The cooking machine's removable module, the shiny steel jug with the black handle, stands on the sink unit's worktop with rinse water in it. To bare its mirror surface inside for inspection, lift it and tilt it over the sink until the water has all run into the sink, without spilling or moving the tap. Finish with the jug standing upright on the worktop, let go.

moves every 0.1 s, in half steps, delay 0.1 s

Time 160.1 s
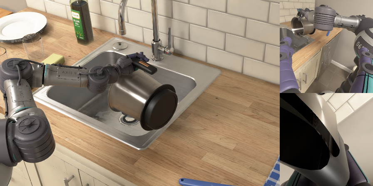C536 R488672533578500563452434558000t500511587i508486589m492484588e402658495 L345652502598507484485489402083t500550596i508451597m492451597e293631457

Rm500493494
hold
hold
hold
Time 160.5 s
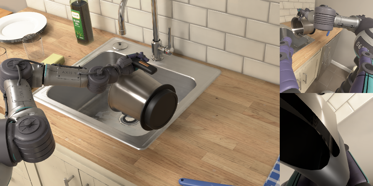C536 R488672533578500563452434558000t500511587i508486589m492484588e402658495 L345652502598507484485489402083t500550596i508451597m492451597e293631457

hold
hold
hold
hold
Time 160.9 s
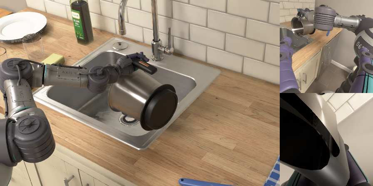C536 R488672533578500563452434558000t500511587i508486589m492484588e402658495 L345652502598507484485489402083t500550596i508451597m492451597e293631457

hold
hold
hold
hold
